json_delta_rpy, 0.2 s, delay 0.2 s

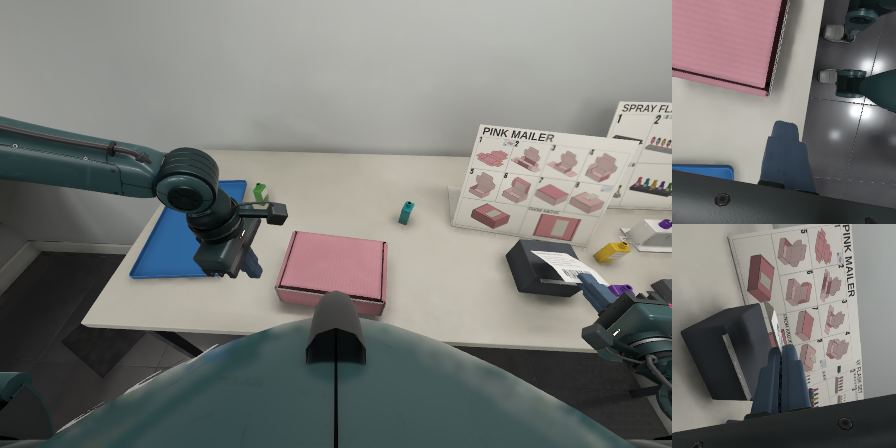R 333 -463 157, 96 -10 -26, 26 -2 96, 0. L 342 147 183, -2 -14 -99, -99 15 0, 0. Base. Head 0 50. Camera 106 0 594, 64 0 -77, 0 -100 0

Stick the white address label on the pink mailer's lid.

{"right": {"position": {"x": 22.7, "y": 43.8, "z": 0.2}, "rotation": {"roll": 0.0, "pitch": 0.0, "yaw": 1.3}}}
